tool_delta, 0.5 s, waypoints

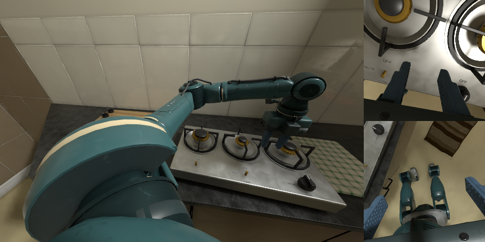R 377 8 4, 0 100 0, 50 0 -87, 110. L 318 311 310, 1 100 0, 99 -1 -16, 40. Base. Head 60 34. Camera 487, 0 56 83, 100 0 0

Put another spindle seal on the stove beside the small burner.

R500500500500500500500 L594333499501500488500
